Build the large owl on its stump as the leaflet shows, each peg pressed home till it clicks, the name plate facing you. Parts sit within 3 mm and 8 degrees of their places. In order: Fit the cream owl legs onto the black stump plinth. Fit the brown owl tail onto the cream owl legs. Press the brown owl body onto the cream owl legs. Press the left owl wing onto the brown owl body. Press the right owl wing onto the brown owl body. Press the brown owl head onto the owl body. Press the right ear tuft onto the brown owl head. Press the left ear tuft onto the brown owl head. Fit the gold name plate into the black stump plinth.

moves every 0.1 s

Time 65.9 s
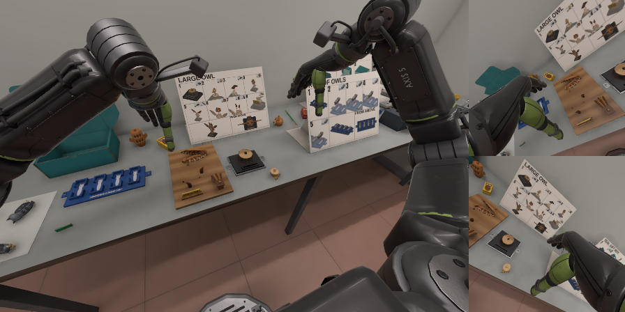C543 R549553361500600500465500593096t515488623i521606624m504606625r487607622l472604602e603557309 L456563339500600500536500407096t515512623i521394624m504394625r487393622l472396602e405546280

R499499498 L499499499
R499498499
R498498499500500501500 L500499498
R496497500501501502500
R494496500501501503500
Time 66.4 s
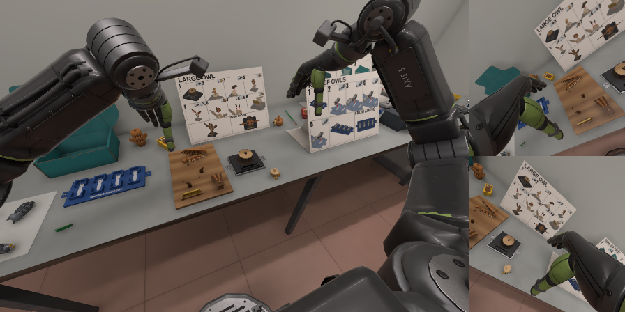C543 R549553361499600500465499594096t515488623i521606624m504606625r487607622l472604602e602557309 L456563339500600500537500407096t515512623i521394624m504394625r487393622l472396602e405546280

R491495500500501505500
R488493501500502507500 L499499499
R486492502501502508500
R484490502501502510500
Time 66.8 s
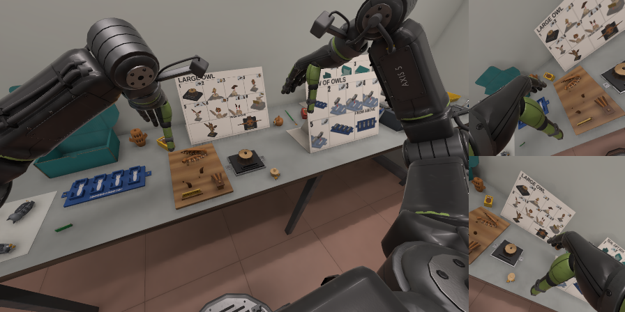C543 R544550363489599502468495594096t515488623i521606624m504606625r487607622l472604602e601557311 L456563339500600500536500407096t515512623i521394624m504394625r487393622l472396602e405546280

R482489502501503511500
R479488503500503513500e494500505
R477486502500502515500e495500504
R476483502499503516500e494499505
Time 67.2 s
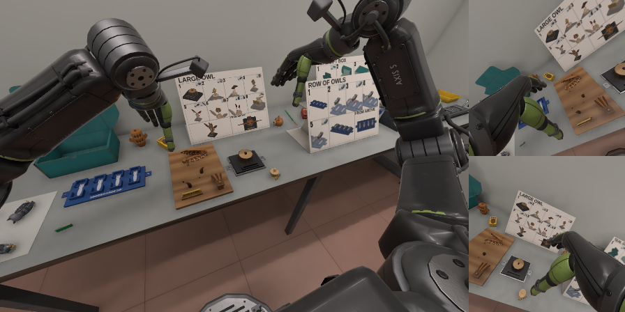C543 R534545365470595503473489596096t515488623i521606624m504606625r487607622l472604602e598558313 L456563339500600500536500407096t515512623i521394624m504394625r487393622l472396602e405546280

R475481502498503517500
R473478501498503519500
R472476500497503521500
R471474499495502523500e490502507
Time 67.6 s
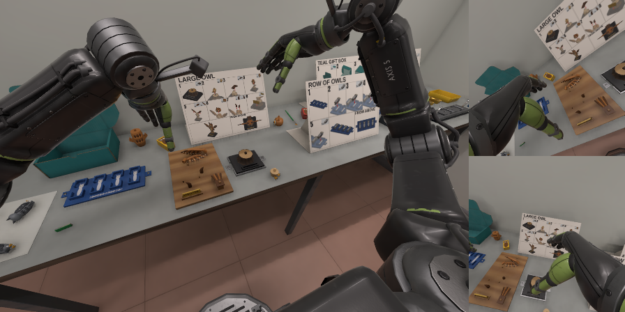C543 R522535366444583502481485597096t515488623i521606624m504606625r487607622l472604602e594558316 L456563339500600500536500407096t515512623i521394624m504394625r487393622l472396602e405546280

R471471498494502524500e491501506
R472468497493502525500e489501507
R471465496491501526500e486501509
R472463495490500527500e485503509
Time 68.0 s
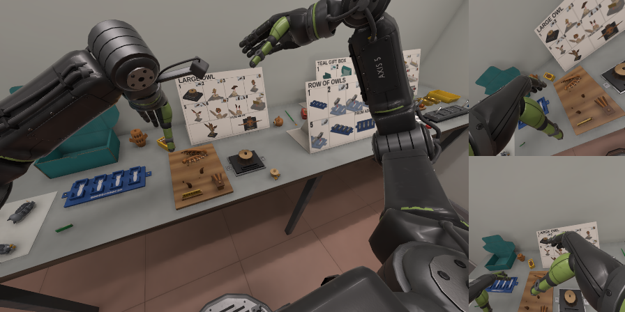C543 R508521365417555496488491599096t515488623i521606624m504606625r487607622l472604602e589559319 L456563339500600500537500407096t515512623i521394624m504394625r487393622l472396602e405546280

R475460493489498528500e484502509
R478457492486497530500e484503508
R480455491484496531500e483504508
R483454490483494531500e483501508
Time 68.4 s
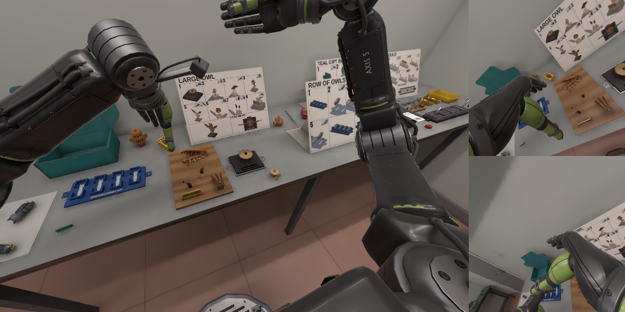C543 R497501362402511485485505599096t515488623i521606624m504606625r487607622l472604602e582560323 L456563339500600500536500407096t515512623i521394624m504394625r487393622l472396602e405546280

R486454490481492531500e481503508
R490452490479490531500e479503508
R495452490478488532500e480502507
R499454491476485532500e479501507
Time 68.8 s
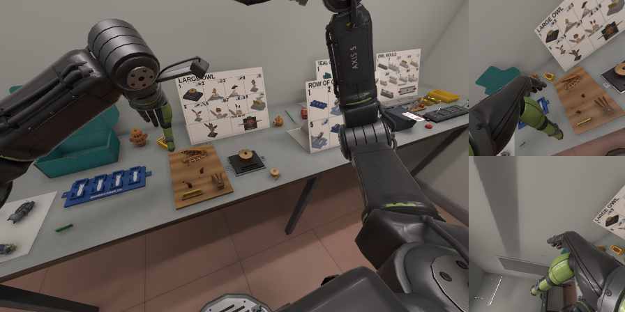C543 R493478359413458475464522590096t515488623i521606624m504606625r487607622l472604602e573560327 L456563339500600500536500407096t515512623i521394624m504394625r487393622l472396602e405546280

R502455493475483532500e479502506
R506456494475480532500e477500506
R510459495474477532500
R513463499473475531500
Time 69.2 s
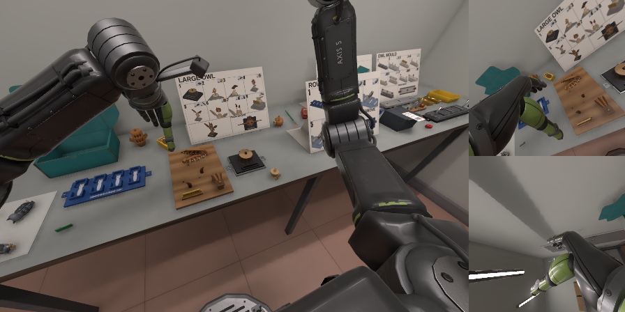C543 R498457357453414479427525563096t515488623i521606624m504606625r487607622l472604602e563560329 L456563339500600500536500407096t515512623i521394624m504394625r487393622l472396602e405546280

R515466502474472531500
R516471504475469531500e474501503
R517475507475466531500e475499502
R518479509476465531500e475499501
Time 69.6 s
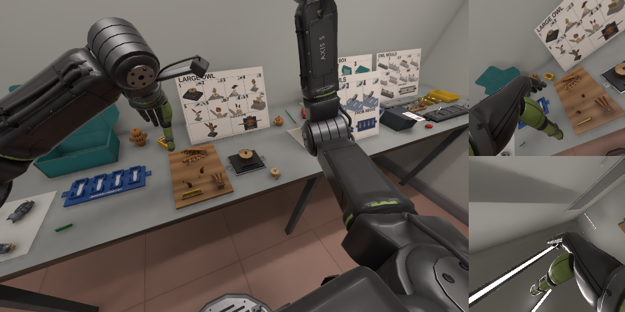C543 R508444361504400507401497516096t515488623i521606624m504606625r487607622l472604602e552560331 L456563339500600500536500407096t515512623i521394624m504394625r487393622l472396602e406546280

R517484511477463531500e473500500
R515490514478460532500
R512494516480459533500e470500498
R510498517482458534500e464501496
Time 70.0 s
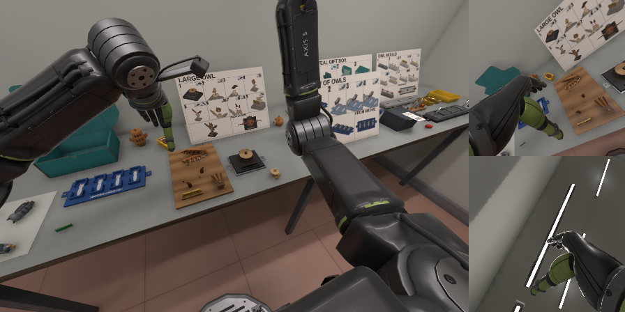C543 R516440369533420550421447468096t515488623i521606624m504606625r487607622l472604602e541559331 L456563339500600500536500407096t515512623i521394624m504394625r487393622l472396602e405546280

R508502518484458535500e465499495
R512502517486462538500e471494495
R527499510488477538500e475488495
R552502499486498534500e480489495
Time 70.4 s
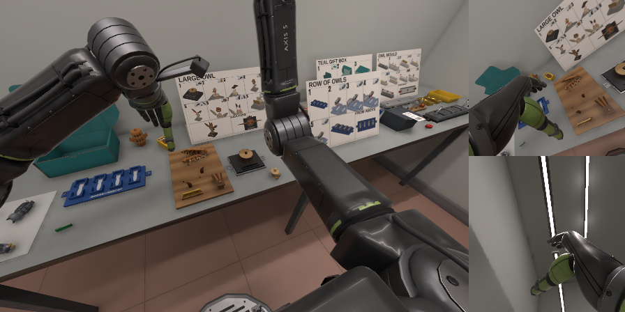C543 R524442378535454582485411456096t515488623i521606624m504606625r487607622l472604602e528556329 L456563339500600500536500407096t515512623i521394624m504394625r487393622l472396602e406546280

R569516493481513528500e481494495
R572533494475518522500e481501494 Le500500500
R566548497471516518500e482504493
R558559499467512515500e482505493 Le500500500
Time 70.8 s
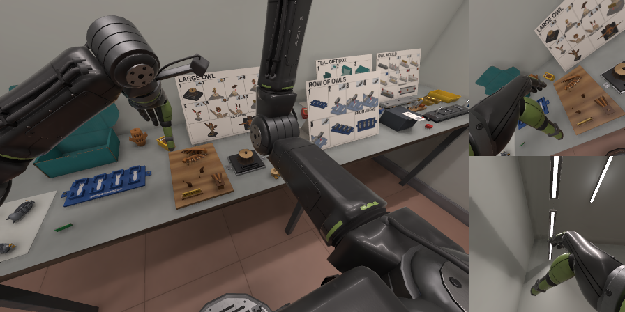C543 R554458377560500580515402489096t515488623i521606624m504606625r487607622l472604602e520555327 L456562339500600500536500407096t515512623i521394624m504394625r487393622l472396602e406546280

R548567500465507512500e481503492
R538573498463502510500e483504492
R527579497462497508500e484504492
R517578495461493504500e484504492
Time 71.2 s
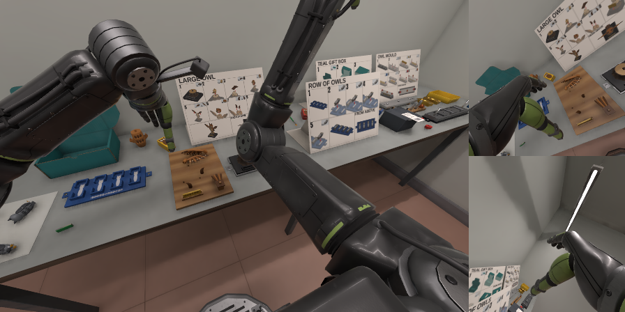C543 R571493376558551563531414541096t515488623i521606624m504606625r487607622l472604602e513559323 L456563339500600500536500407096t515512623i521394624m504394625r487393622l472396602e405546280

R511576493458493499500e489502494
R511568486455496494500e497500498
R517563477451498493500e502496501
R527549472464501508500e503481503
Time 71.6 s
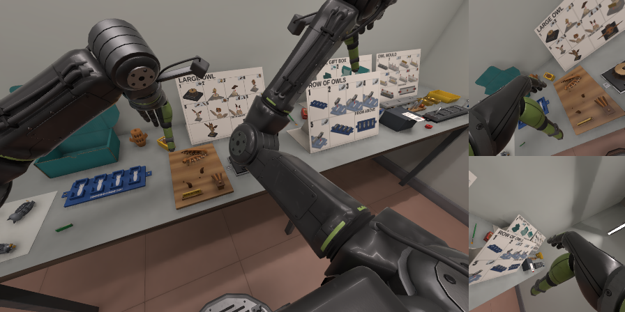C543 R577527368558579521523460589096t515488623i521606624m504606625r487607622l472604602e510560322 L456563339500600500536500407096t515512623i521394624m504394625r487393622l472396602e406546280

R533526474492509527500e503464502
R530515481510515535500e501456498
R523514486515517537500e501456495
R515517490514516537500e501457492
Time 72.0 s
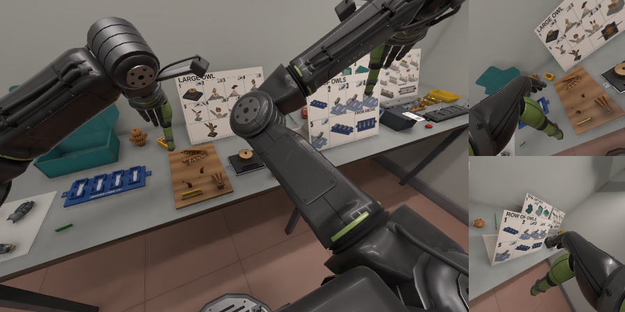C543 R588538360517597518554476581096t515488623i521606624m504606625r487607622l472604602e511541321 L456563339500600500536500407096t515512623i521394624m504394625r487393622l472396602e405546280

R507519493511515535500e502459490
R500520495509514535500e502461488
R494519496507513534500e503463486
R487518498505511533500e503464484
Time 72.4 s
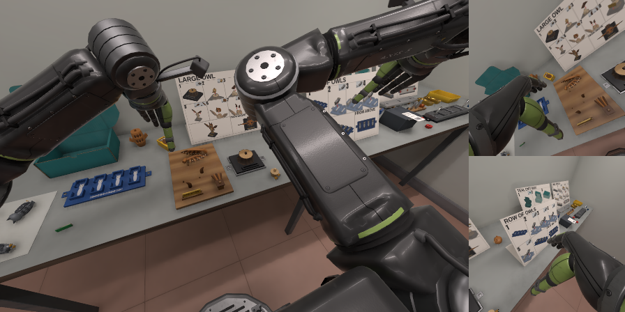C543 R586547358470589533576502565096t515488623i521606624m504606625r487607622l472604602e512524316 L456563339500600500536500407096t515512623i521394624m504394625r487393622l472396602e405546280

R481517499504509531500e503466482
R476515500502508530500e503468481
R472512500500506529500e504470480
R468509500499505527500e505471479
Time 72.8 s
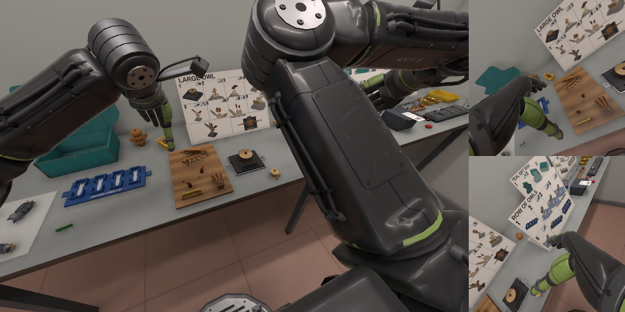C543 R576553360440568542576532556096t515488623i521606624m504606625r487607622l472604602e514509308 L456563339500600500536500407096t515512623i521394624m504394625r487393622l472396602e405546280

R465507500498503526500e504473478
R462504499497502524500e505475477
R460502498495501522500e505477476
R459499496495500521500e505479476
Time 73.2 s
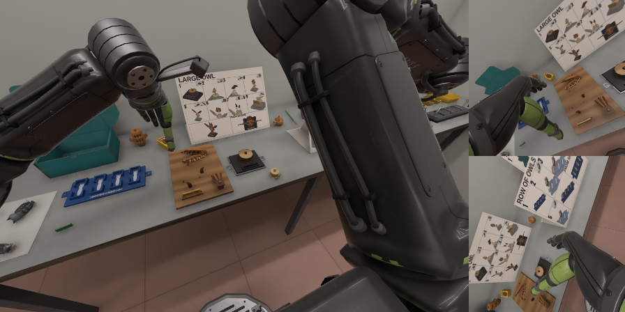C543 R557555360419539543558564550096t515488623i521606624m504606625r487607622l472604602e516497297 L456563339500600500536500407096t515512623i521394624m504394625r487393622l472396602e405546280

R458496495495499520500e506481477
R458491497496498520500e507483479
R458479508498498523500e509487485
R459465521502498529500e511492495
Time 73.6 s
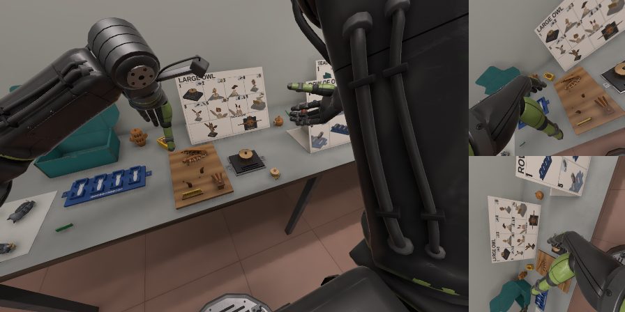C543 R538549361409513540532582547096t515488623i521606624m504606625r487607622l472604602e519490288 L456563339500600500536500407096t515512623i521394624m504394625r487393622l472396602e405546281

R464457527504498531500e512496502
R471455525504497530500e511498505
R476455520504496529500e511499506
R479455515504496528500e510500506
